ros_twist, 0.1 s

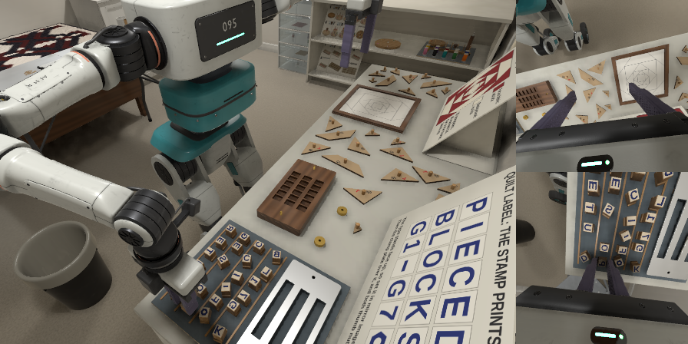R 405 -451 825, -1 0 -100, 100 8 0, 25. L 339 340 1037, 0 0 -100, 0 100 0, 128. Base. Camera 691 -540 1387, -49 56 -67, 77 63 -4

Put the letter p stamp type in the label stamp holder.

right_twist: {linear: {x: 0.000, y: -0.001, z: -0.039}, angular: {x: 0.00, y: 0.00, z: 0.00}}
right_gripper: {position: 0.025}
left_twist: {linear: {x: 0.000, y: 0.000, z: 0.000}, angular: {x: 0.00, y: 0.00, z: 0.00}}
left_gripper: {position: 0.128}
cmd_vel: {linear: {x: 0.000, y: 0.000}, angular: {z: 0.00}}
